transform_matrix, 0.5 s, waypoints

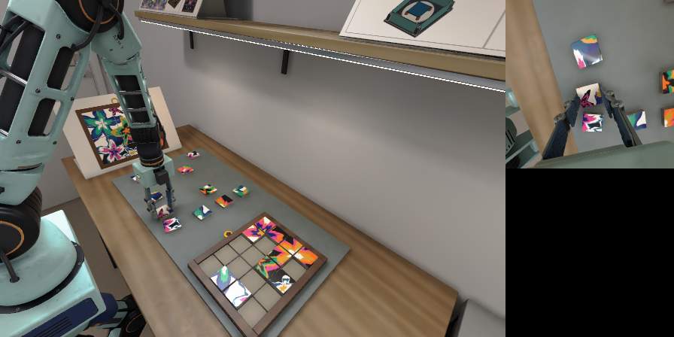R 332 147 35, 0 0 -100, 100 9 0, 48. Base. Camera 127 -456 598, 59 58 -56, 73 -69 6
matrix: -0.089 0.996 0.005 0.332 0.996 0.089 0.000 0.147 -0.001 0.005 -1.000 0.035; gripper: 0.048
base: 0.000 0.000 0.000

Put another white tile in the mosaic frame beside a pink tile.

matrix: -0.088 0.996 0.007 0.332 0.996 0.088 0.000 0.147 -0.001 0.006 -1.000 0.045; gripper: 0.040
